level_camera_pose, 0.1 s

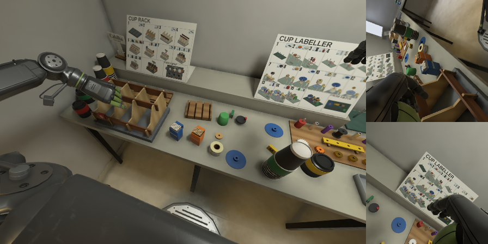R 383 168 268, 0 100 0, 34 0 94, 96, tips 15 -12 123, 21 106 124, 4 106 125, -13 107 122, -28 104 102. L -278 418 419, 17 91 39, -91 0 41, 36, tips 15 -11 125, 15 -83 125, 6 -43 74, -10 -40 66, -22 -39 60. Base. Head 20 52. Camera 600, 0 79 61, 100 0 0
R596542317500600500534500594096t500500500i500500500m500500500r500500500l500500500 L431605355517591539409500541036t500500500i500500500m500500500r500500500l500500500 B500500500 E500500

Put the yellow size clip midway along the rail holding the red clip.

L443604352517592536410500543037t500501500 E499500
